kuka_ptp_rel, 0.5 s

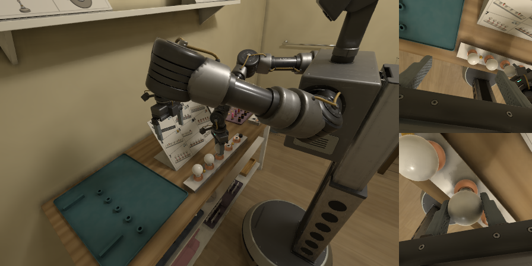R joints 96 -24 -119 76 -60 13 -43, 434 130 83, 0 0 -100, 82 -57 0, 51. L joints 127 42 -120 99 -82 25 142, 521 360 323, 0 0 -100, 0 -100 0, 110. Torso joints 765. Base. Camera 65 755 722, 50 -63 -59, -81 -58 -7

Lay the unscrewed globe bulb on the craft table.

R: PTP_REL {A1 0.83, A2 0.37, A3 0.70, A4 0.85, A5 -0.40, A6 0.26, A7 0.34}
R: GRIP(47.3)
